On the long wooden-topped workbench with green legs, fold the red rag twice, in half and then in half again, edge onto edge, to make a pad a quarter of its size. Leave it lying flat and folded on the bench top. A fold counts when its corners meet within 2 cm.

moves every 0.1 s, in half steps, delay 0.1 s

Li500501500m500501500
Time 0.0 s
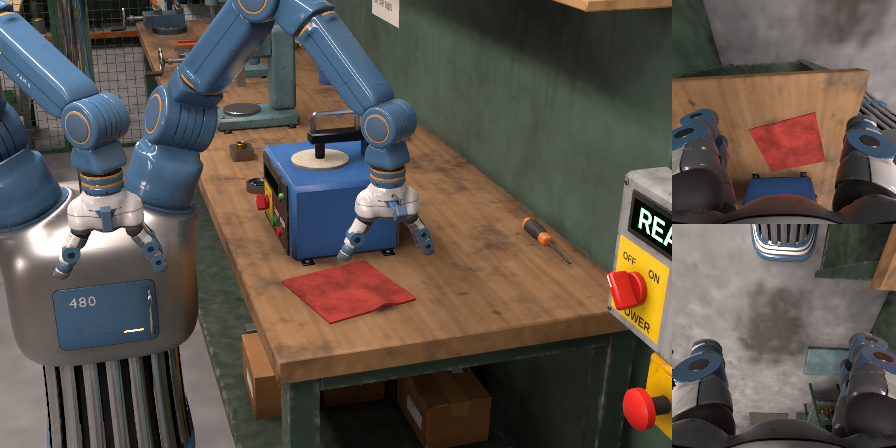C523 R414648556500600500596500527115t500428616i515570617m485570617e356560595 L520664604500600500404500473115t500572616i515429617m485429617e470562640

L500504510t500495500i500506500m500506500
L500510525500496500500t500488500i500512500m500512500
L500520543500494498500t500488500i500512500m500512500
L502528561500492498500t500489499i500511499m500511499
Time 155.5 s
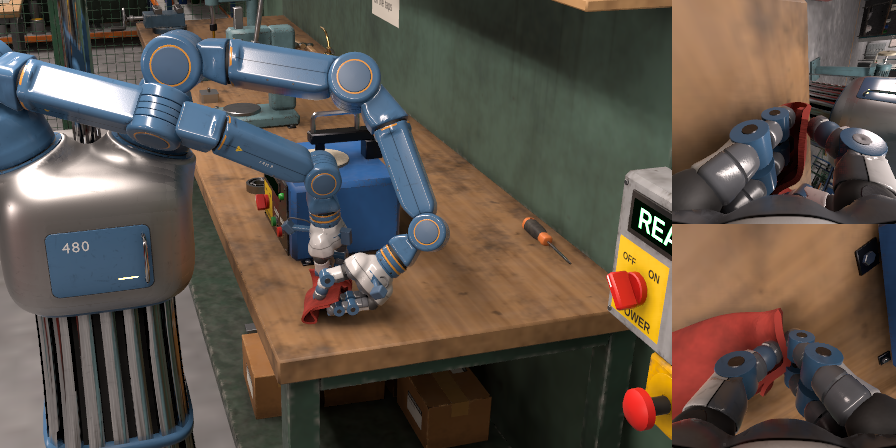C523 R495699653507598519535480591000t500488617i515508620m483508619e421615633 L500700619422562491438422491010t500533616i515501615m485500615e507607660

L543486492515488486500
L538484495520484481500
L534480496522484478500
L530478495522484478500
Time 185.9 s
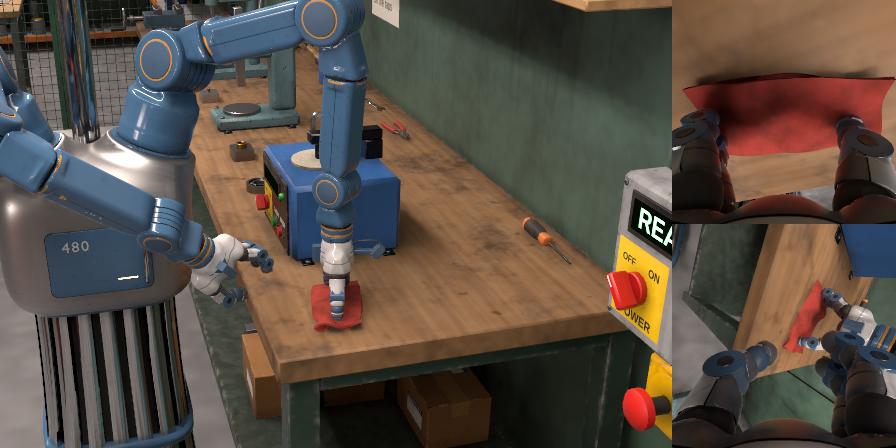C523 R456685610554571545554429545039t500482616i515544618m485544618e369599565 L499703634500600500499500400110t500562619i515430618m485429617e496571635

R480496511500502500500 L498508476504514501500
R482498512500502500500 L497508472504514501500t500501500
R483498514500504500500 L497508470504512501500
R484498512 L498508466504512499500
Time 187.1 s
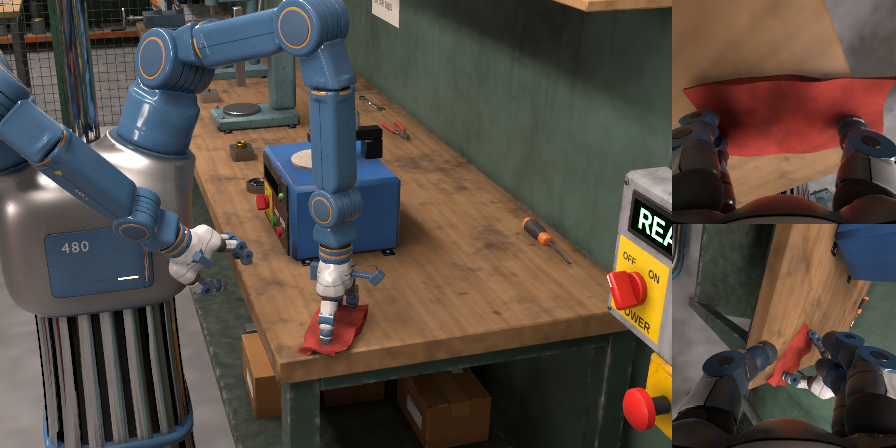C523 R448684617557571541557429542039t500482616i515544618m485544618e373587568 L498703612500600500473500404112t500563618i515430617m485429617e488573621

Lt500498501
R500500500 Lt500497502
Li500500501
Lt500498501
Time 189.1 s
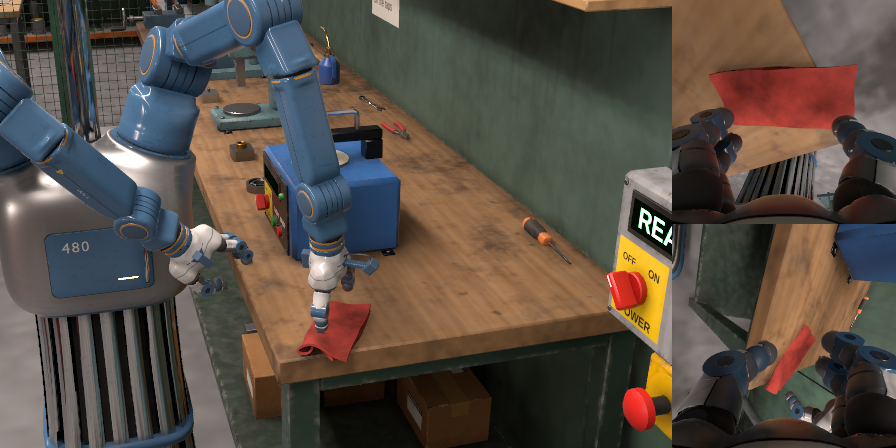C523 R448684617557571541557429542039t500482616i515544618m485544618e373587568 L495689602507596527473528408085t500555616i515447617m485448617e466566603

L488496458535500490500t500495500i500504500m500504500
L488498458533500490500t500498500
L488498460533500490500t500496500i500504500m500505500
L491502463535502490500t500496500i500505500m500504500
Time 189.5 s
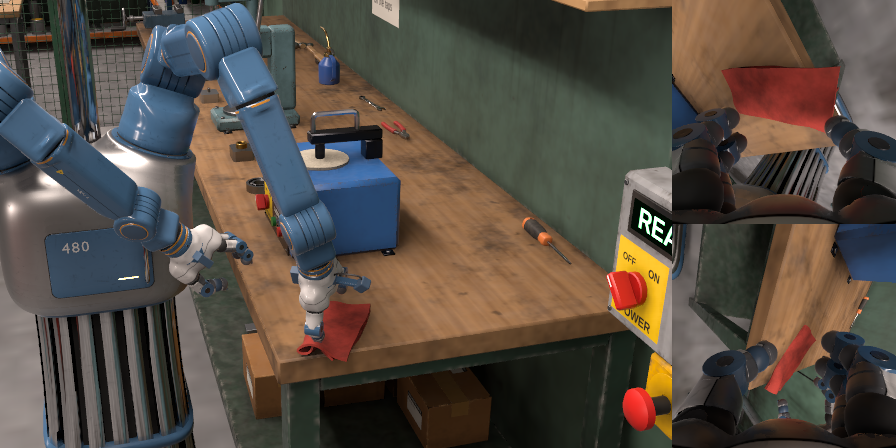C523 R448684617557571541557429542039t500482616i515544618m485544618e373587568 L493689593513586550476552418077t500550616i515450617m485451617e453577592

L494508465535502490500i500503500
L496520466533500490500t500490499i500508500m500508500
L496536468531500491500t500499500i500501500m500502500
L498542476527500492500i500501500
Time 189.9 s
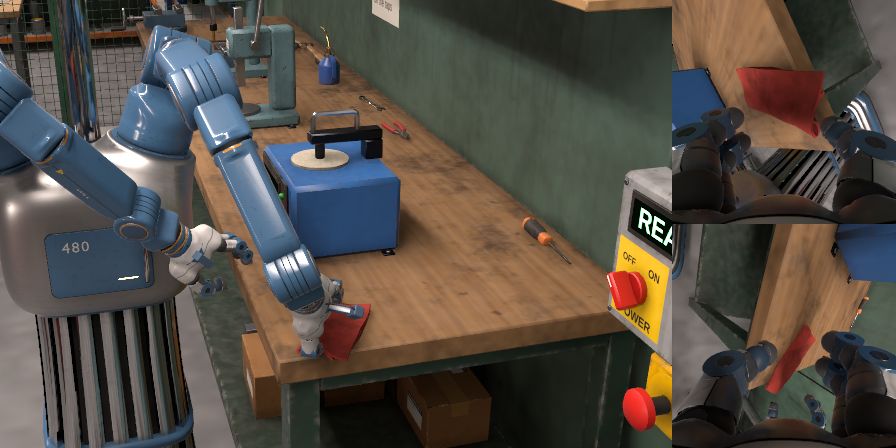C523 R448684617557571541557429542039t500482616i515544618m485544618e373587568 L492693585520569570481572434065t500544616i515455618m485456617e448599588

L501536485519500493500m500498500
L500522492510500498500
L500510498504500499500
hold
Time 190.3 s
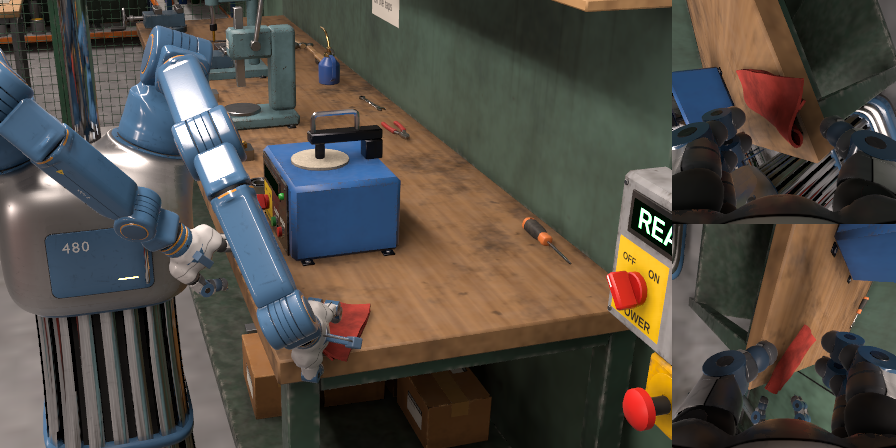C523 R448684617557571541557429542039t500482616i515544618m485544618e373587568 L492698582521561576483579441069t500546616i515455618m485455617e449613589

hold
Li500501500m500501500
L506500501t500494500i500506500m500506500
L513500501t500488500i500512500m500512500
L519502504t500497500i500502500m500502500
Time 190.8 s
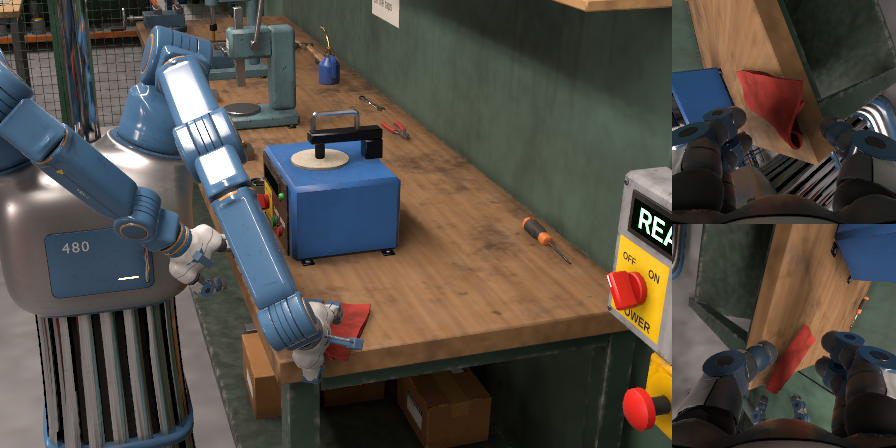C523 R448684617557571541557429542039t500482616i515544618m485544618e373587568 L493699582521561576483579441061t500543616i515459618m485459617e450614590

L526504504t500492498i500506499m500506499
L528508504t500497500i500503500m500503500
L526512506t500495500i500505500m500505500
L518518506i500505500m500505500
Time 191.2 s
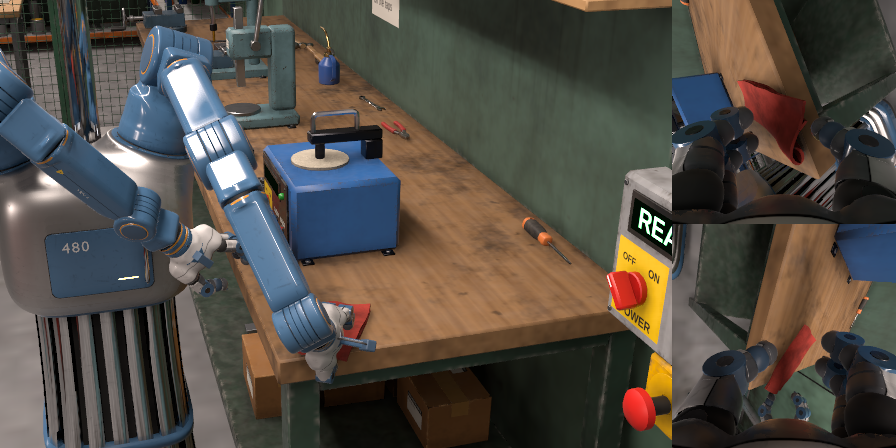C523 R448684617557571541557429542039t500482616i515544618m485544618e373587568 L499700583521561576483579441051t500537616i515464617m485464617e454619592

L510522508t500494499i500505499m500505499
L507524511t500499500i500502500m500502500
L505524511
L503516514
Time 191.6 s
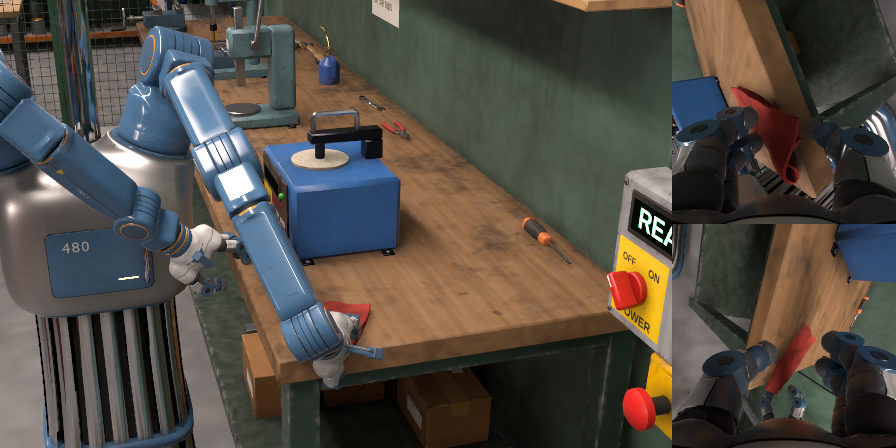C523 R448684617557571541557429542039t500482616i515544618m485544618e373587568 L501706585521561576483579441044t500534616i515467617m485467617e455625595

L503508514
hold
hold
hold
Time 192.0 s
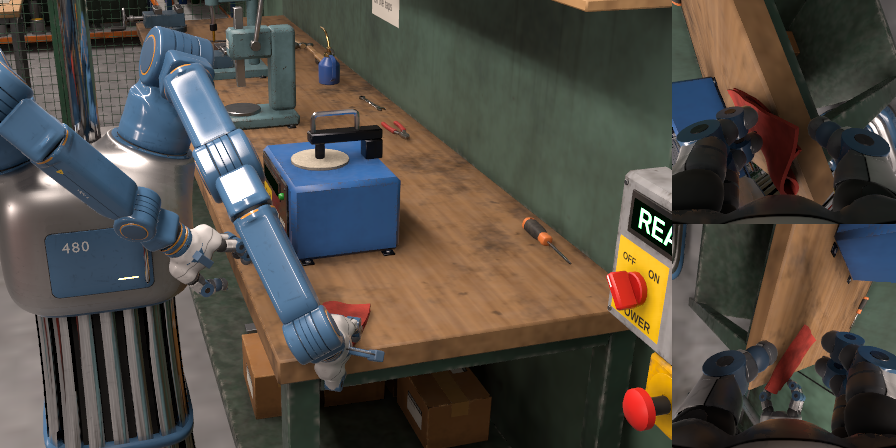C523 R448684617557571541557429542039t500482616i515544618m485544618e373587568 L501707587522561576483579441045t500535616i515467617m485467617e455624594

L503498503
L505498505
L505500503
hold
hold
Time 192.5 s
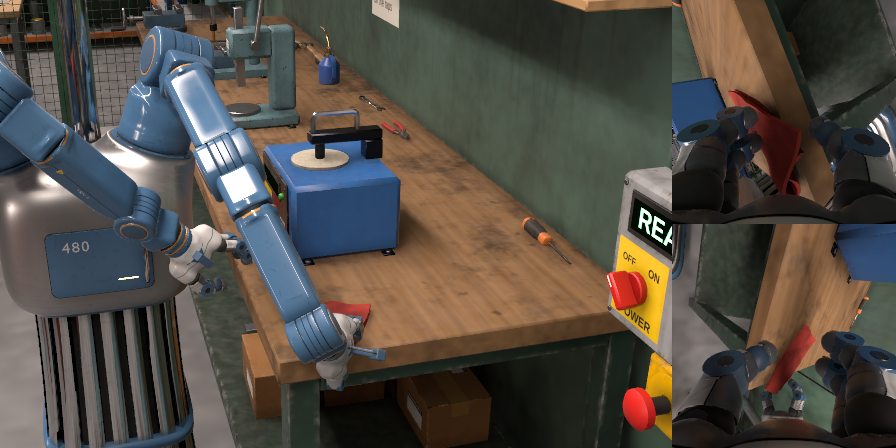C523 R448684617557571541557429542039t500482616i515544618m485544618e373587568 L502707587521561576483579441045t500535616i515467617m485467617e456624595

hold
Lt500495500i500505500m500505500
hold
Lt500495500i500505500
Lt500495500i500505500m500505500
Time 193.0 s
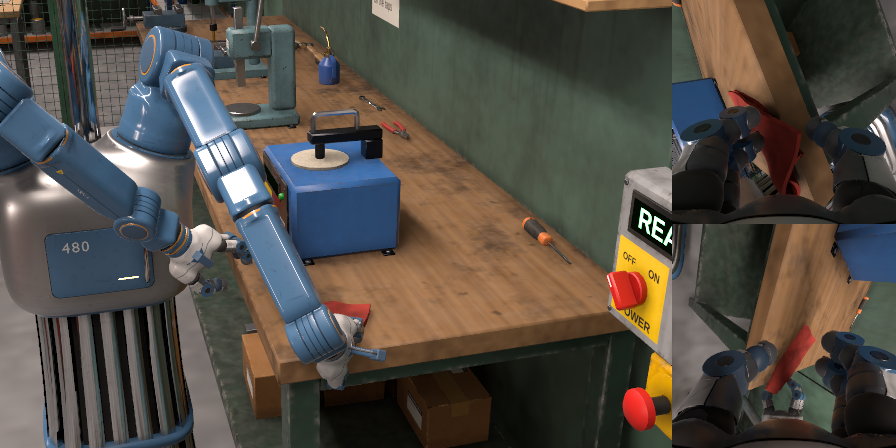C523 R448684617557571541557429542039t500482616i515544618m485544618e373587568 L502707587521561576483579441037t500530616i515471618m485471617e456624595

Lt500495500i500505500m500505500
Lt500495500i500505500m500505500
Lt500495500i500505500m500505500
Lt500495500i500506500m500505500
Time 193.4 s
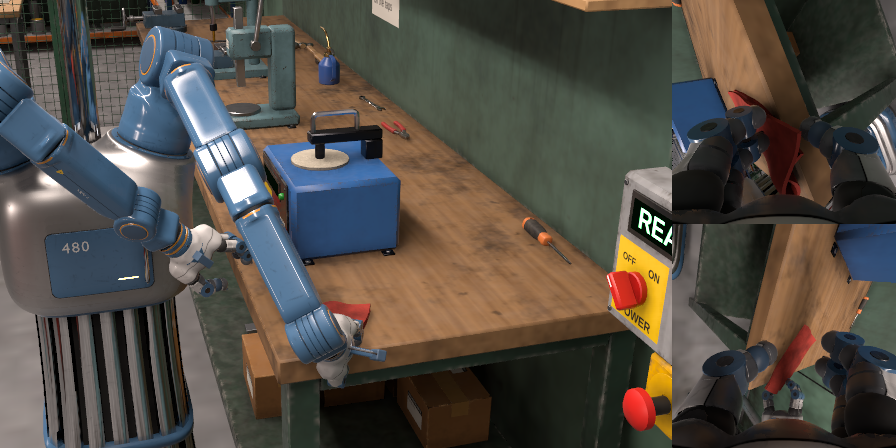C523 R448684617557571541557429542039t500482616i515544618m485544618e373587568 L502707587521561576483579441028t500525616i515475618m485475617e456624595

Lt500495500i500506500m500505500
Lt500495500i500506500m500505500
Lt500495500i500506500m500505500
Lt500495500i500506500m500506500
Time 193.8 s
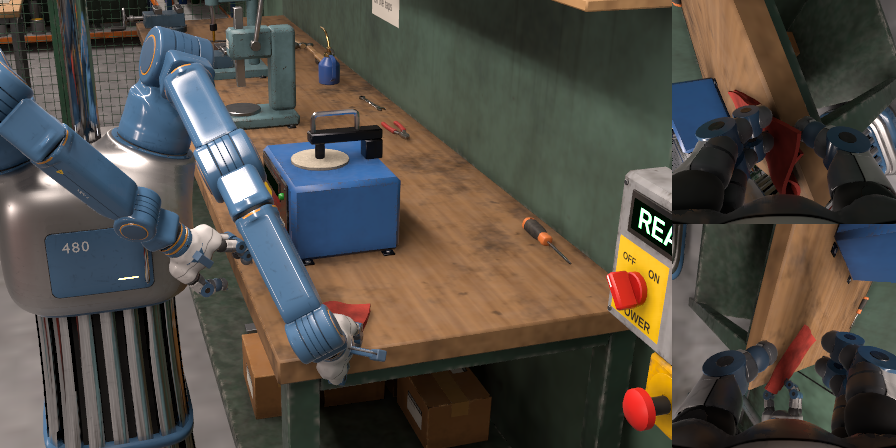C523 R448684617557571541557429542039t500482616i515544618m485544618e373587568 L502707587521561576483579441017t500520616i515481618m485480618e456624595

Lt500495500i500506500m500506500
Lt500495500i500508502m500506500
Lt500495500i500508502m500507503
Lt500494500i500508500m500507502
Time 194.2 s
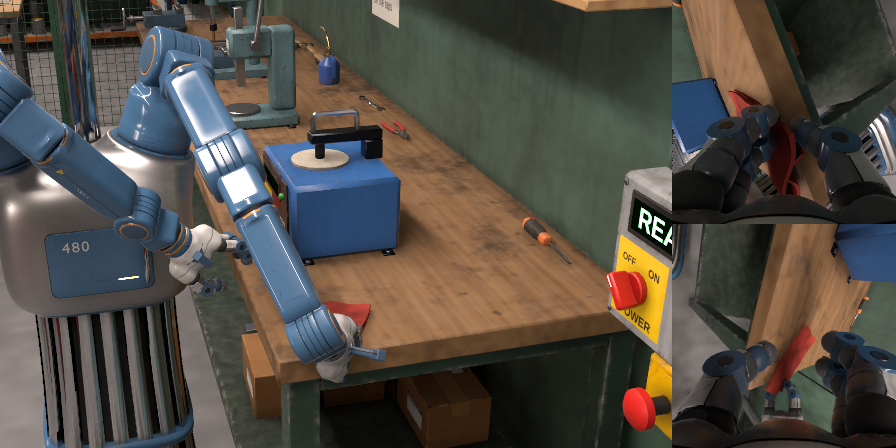C523 R448684617557571541557429542039t500482616i515544618m485544618e373587568 L502707587521561576483579441007t500515616i515486621m485485619e456624595

Lt500494500i500508498m500508500
L500500502t500494500m500509497
Lt500494499m500503499
Lt500496499
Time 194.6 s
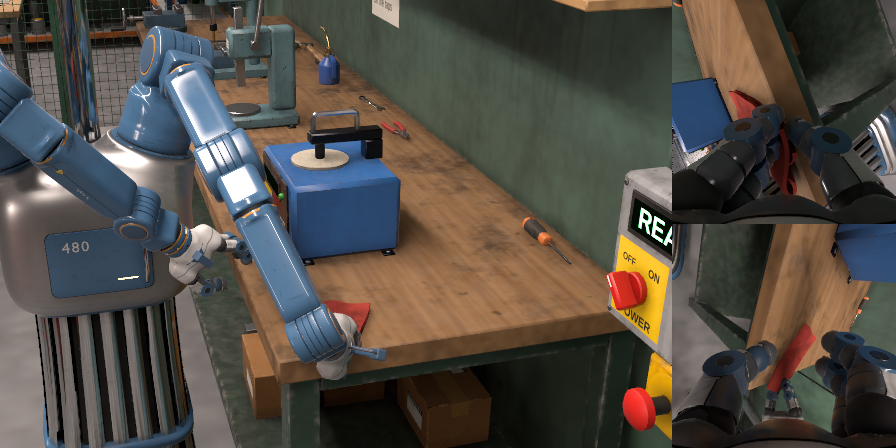C523 R448684617557571541557429542039t500482616i515544618m485544618e373587568 L502706587521561576483579441000t500511617i516491620m485488621e456624595

Lt500499498
hold
Li499504498
Lt500495498i499501500m500505498
Lt500492497i499503499m500508497
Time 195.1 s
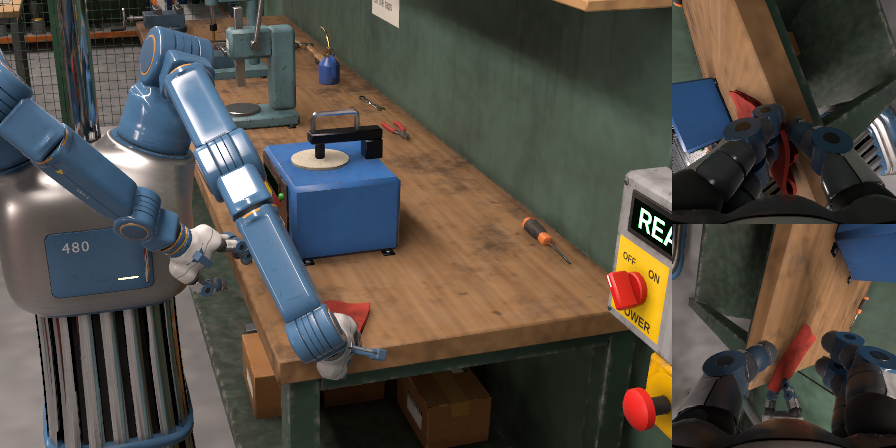C523 R448684617557571541557429542039t500482616i515544618m485544618e373587568 L502706587521561576483579441000t500512617i516492620m485487622e456624595

Lt500489494i499505497m500510495
Lm500511495
Li499507496
Lt500490494
hold
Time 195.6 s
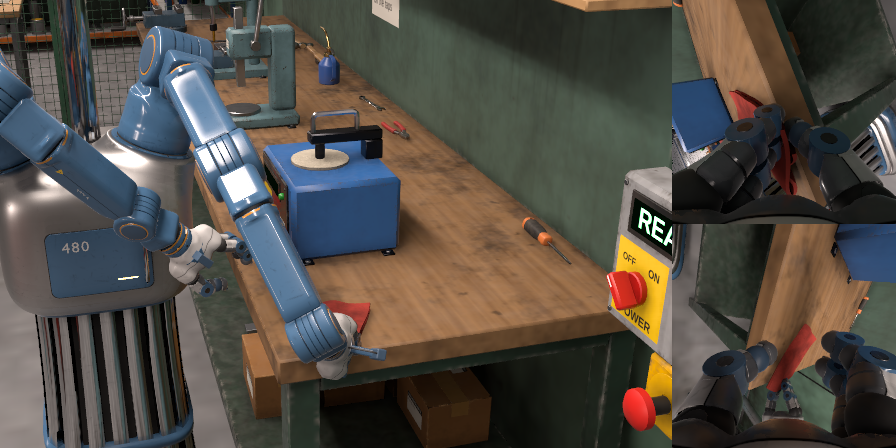C523 R448684617557571541557429542039t500482616i515544618m485544618e373587568 L502706587521561576483579441000t500510617i516492620m485488621e456624595

hold
L499496502
L494488501
L490478502
L488470501
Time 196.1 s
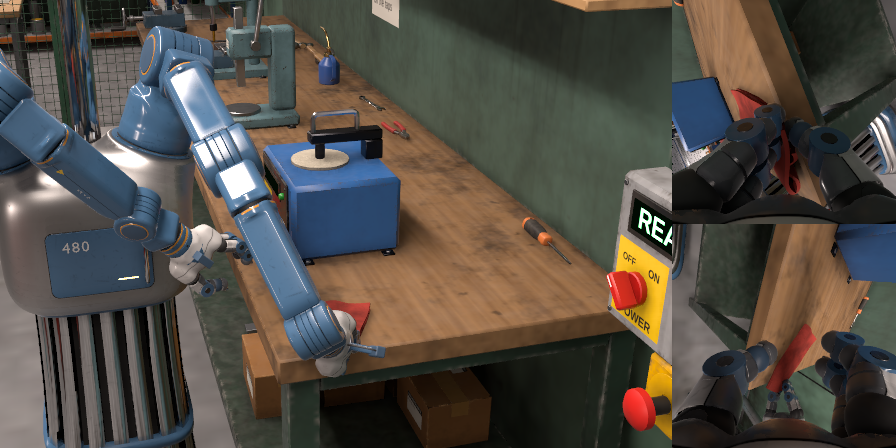C523 R448684617557571541557429542039t500482616i515544618m485544618e373587568 L501704588521561576483579441000t500510617i516492620m485488621e454619593

L484468502
L482470504
L481472507
L479474507
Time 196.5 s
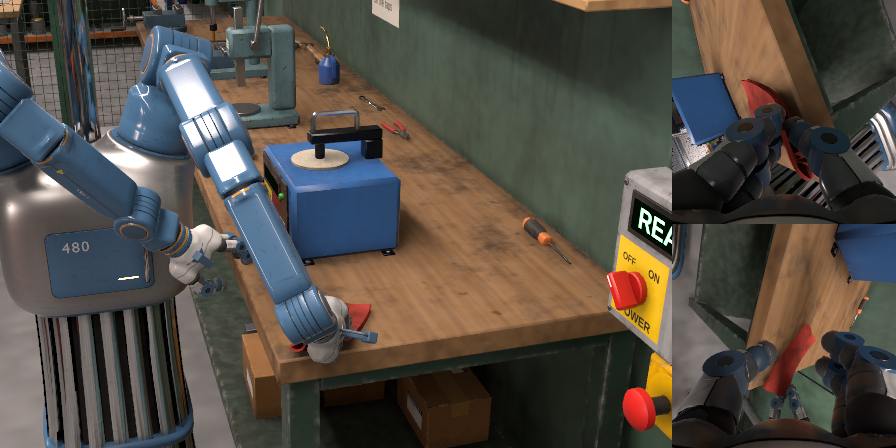C523 R448684617557571541557429542039t500482616i515544618m485544618e373587568 L497697588522561576483579441000t500510617i516492620m485488621e451609589

L481480507
L485486506
L493492504
hold
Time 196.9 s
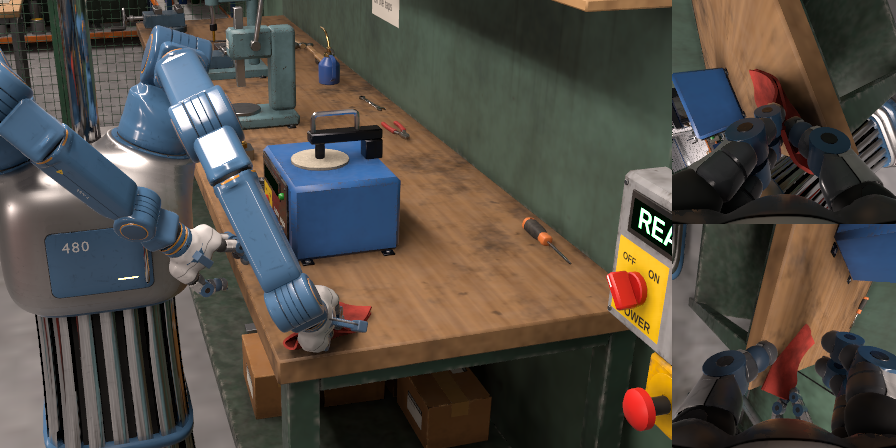C523 R448684617557571541557429542039t500482616i515544618m485544618e373587568 L494694589522561576483579441000t500510617i516492620m485488621e448604588

hold
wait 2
Lm499497501
hold
Lm499497501
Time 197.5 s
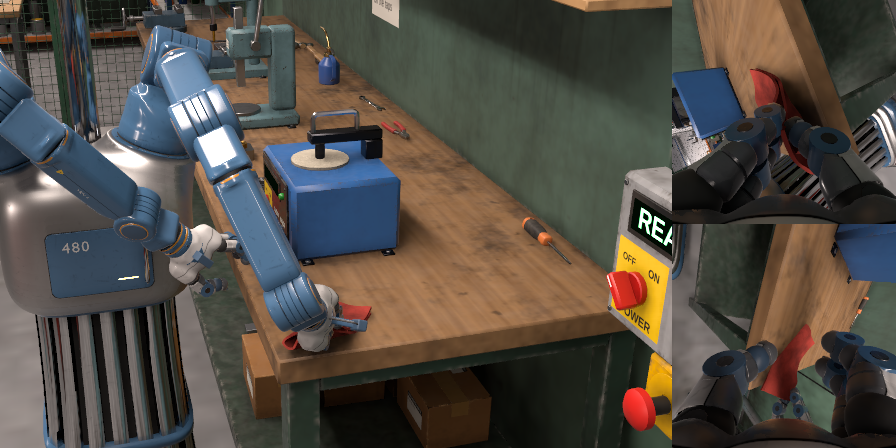C523 R448684617557571541557429542039t500482616i515544618m485544618e373587568 L494694589521561576483579441000t500510617i516493619m486486622e448604588

Lm499496501
hold
Lm499497501
Lm499496501
hold
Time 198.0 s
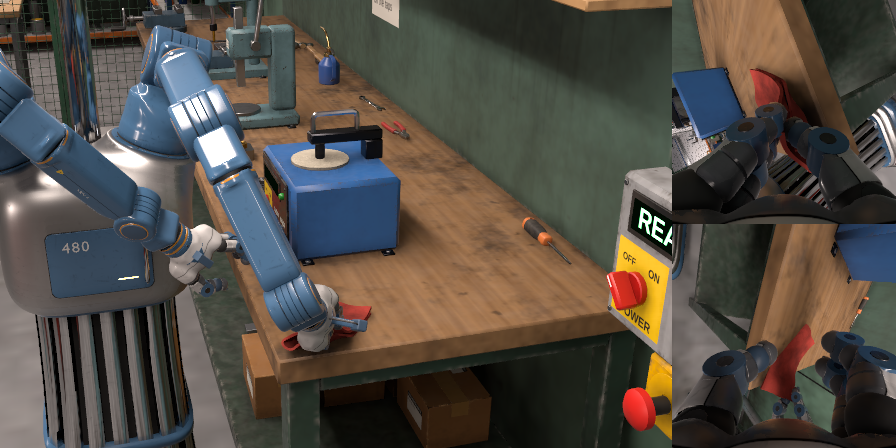C523 R448684617557571541557429542039t500482616i515544618m485544618e373587568 L494694589521561576483579441000t500509616i517494619m486482623e448604588

Lm499497501
Lm499497501
Lm499497501
Lm499497501
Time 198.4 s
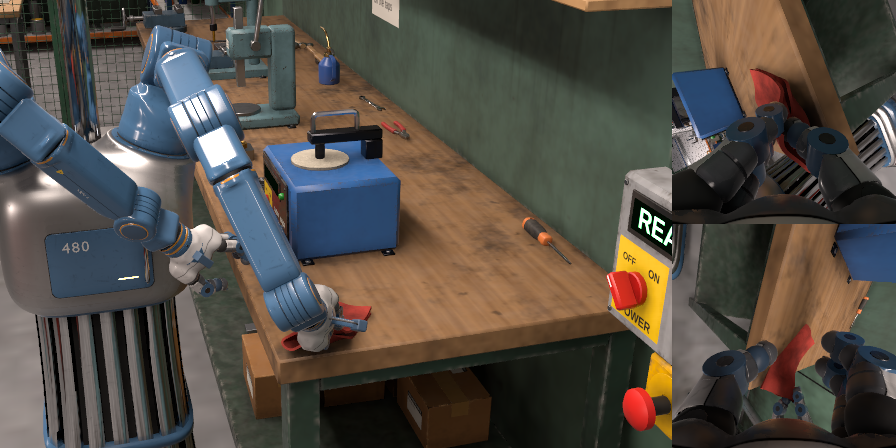C523 R448684617557571541557429542039t500482616i515544618m485544618e373587568 L494694589521561576483579441000t500507615i518494618m486478624e448604588

Lm499497501
Lt500501499i497496502m499508498
L504500499t500513502i496491500m499511493
L509500496500502500500t500520500i496481498m499502491
L515500494t500525499i497476495m499492492
L519500493500502500500t500521500i500475498m500482498
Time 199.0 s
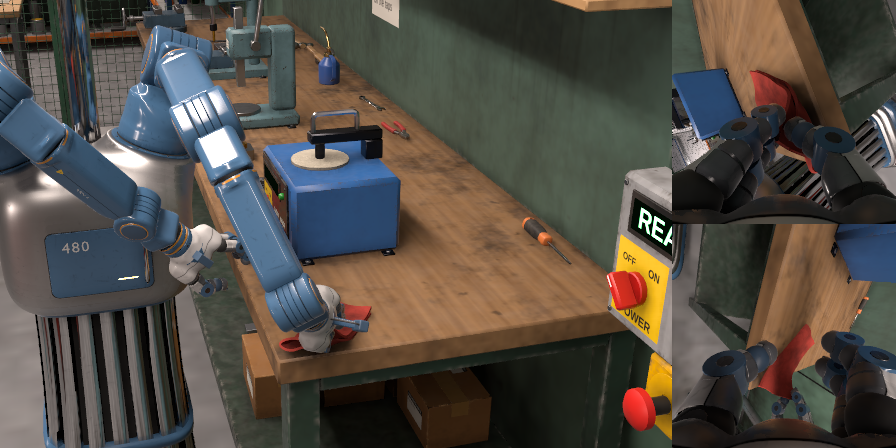C523 R448684617557571541557429542039t500482616i515544618m485544618e373587568 L496694589522561576483579441009t500519616i515488618m485487618e449605588

L521500493500504500500t500515500i501484500m500479501
L521502495500504500500i501487502
L519506493500504500500
L519508493500504500500i500495501
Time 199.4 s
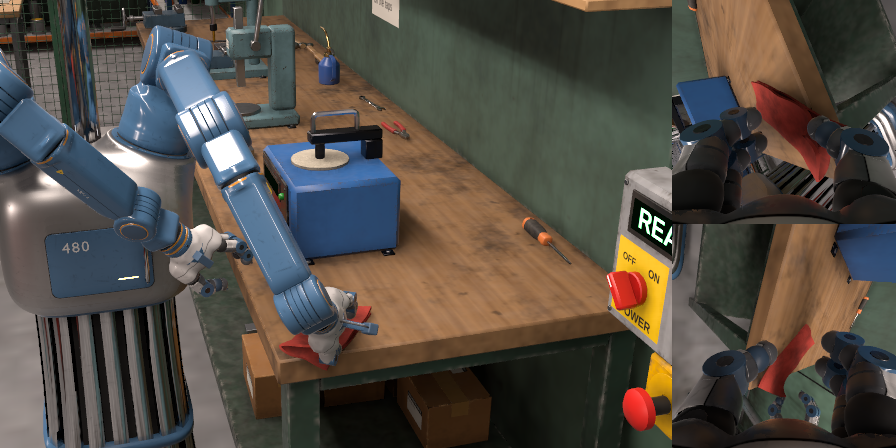C523 R448684617557571541557429542039t500482616i515544618m485544618e373587568 L500695587524561575481579442045t500536616i515468617m485468617e452609590

L518514496
L514518497498502500500
L510520498
L507520496500502500500
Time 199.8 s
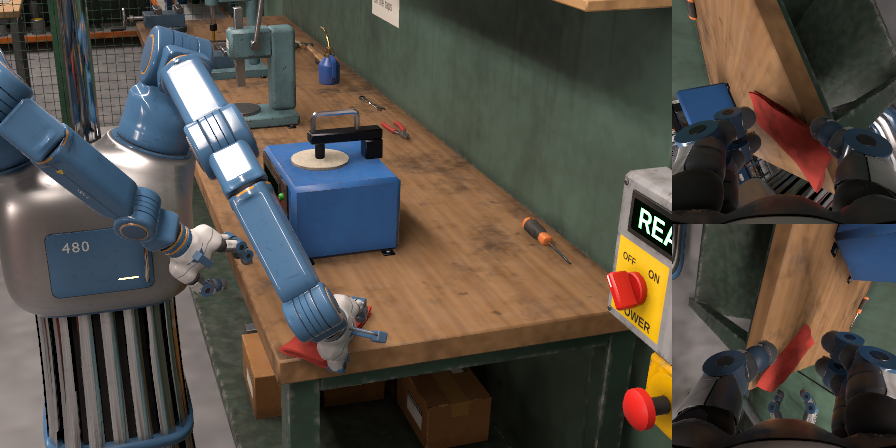C523 R448684617557571541557429542039t500482616i515544618m485544618e373587568 L504698586525562575480579442050t500537616i515465617m485465617e454614591

L506522499
L506522499500502500500
L504518499
L500514500500502500500
